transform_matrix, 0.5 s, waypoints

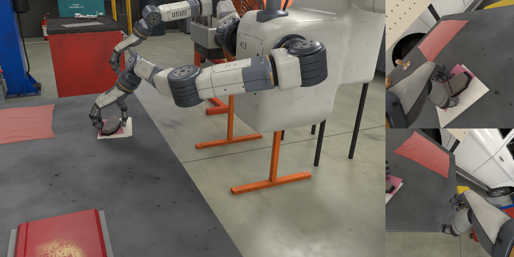R 343 -483 1001, -1 0 -100, 94 -35 -1, 50, tips 15 14 124, 21 79 125, 4 79 125, -13 80 122, -28 81 109. L 440 -257 898, -2 -7 -100, -93 36 0, 58, tips 15 -10 124, 21 -82 126, 4 -84 125, -13 -82 122, -27 -82 109. Camera 554 817 1359, -31 -85 -42, -94 34 0
right matrix: 0.346 0.938 -0.008 0.343 0.938 -0.346 -0.001 -0.483 -0.004 -0.007 -1.000 1.001; gripper: 0.050; thumb: 0.015 0.014 0.124; index: 0.021 0.079 0.125; middle: 0.004 0.079 0.125; ring: -0.013 0.080 0.122; little: -0.028 0.081 0.109
left matrix: -0.359 -0.933 -0.023 0.440 -0.931 0.359 -0.066 -0.257 0.070 -0.003 -0.998 0.898; gripper: 0.058; thumb: 0.015 -0.010 0.124; index: 0.021 -0.082 0.126; middle: 0.004 -0.084 0.125; ring: -0.013 -0.082 0.122; little: -0.027 -0.082 0.109

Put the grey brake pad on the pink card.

right thumb: 0.015 0.015 0.124
left matrix: -0.359 -0.933 -0.024 0.436 -0.931 0.359 -0.066 -0.236 0.071 -0.002 -0.998 0.957; gripper: 0.064; thumb: 0.015 -0.008 0.124; index: 0.021 -0.086 0.126; middle: 0.004 -0.087 0.125; ring: -0.013 -0.086 0.122; little: -0.027 -0.088 0.109
